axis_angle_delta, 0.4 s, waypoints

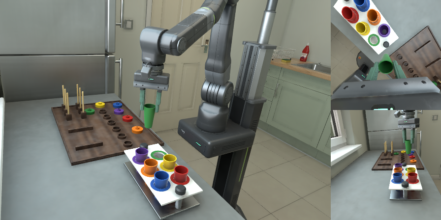R 470 118 203, 0 -1 -100, 81 -58 0, 40. Base. Camera 836 800 523, -49 -78 -39, -86 50 9

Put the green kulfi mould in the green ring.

position: -0.6 7.7 -1.2; rotation: 0.07 -0.07 0.99 2.3; gripper: 3.0
base: 0.0 -0.1 0.0
